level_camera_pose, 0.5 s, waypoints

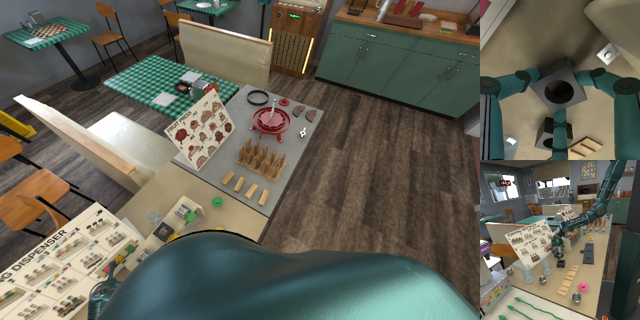R -454 894 -18, 0 100 0, 93 0 -36, 56, tips 0 -38 152, 27 16 150, -34 20 152. Base. Head -25 55. Camera 924, 0 82 57, 100 0 0
R386723246500600500593500464056t500500500i500500500m500500500 B500500500 E500500

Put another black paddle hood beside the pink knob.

R386722246500600500593500464042t500513497i493496498m514491496
